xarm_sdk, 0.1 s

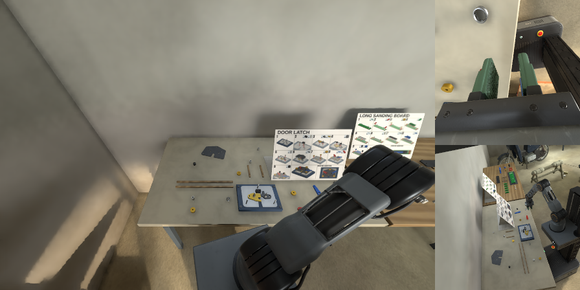R 141 -440 926, -1 -2 -100, -100 1 1, 32. Base. Camera 20 145 1615, 71 -19 -68, -26 -97 0
arm.set_servo_cartesian([141.4, -440.1, 926.3, 179.4, -0.9, -90.8])
arm.set_gripper_position(289)
base.move(0.0, 0.0, 0.0)

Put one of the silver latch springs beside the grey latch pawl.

arm.set_servo_cartesian([156.9, -478.4, 911.2, 179.7, -1.5, -79.3])
base.move(-0.1, 0.0, 0.0)
